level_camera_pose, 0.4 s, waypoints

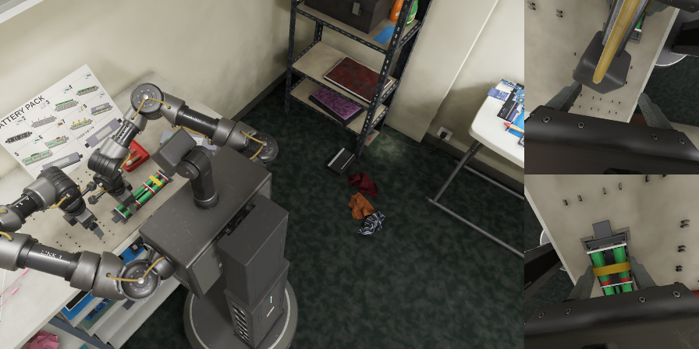R -504 1280 696, 0 100 0, -77 0 63, 59. L -593 1218 587, 0 100 0, 77 0 -63, 100. Base. Camera 2172, 0 84 54, 100 0 0
R374820424500600500423500563059 L352804397500600500577500437100 B500500500

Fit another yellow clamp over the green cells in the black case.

R374819424500600500423500563050
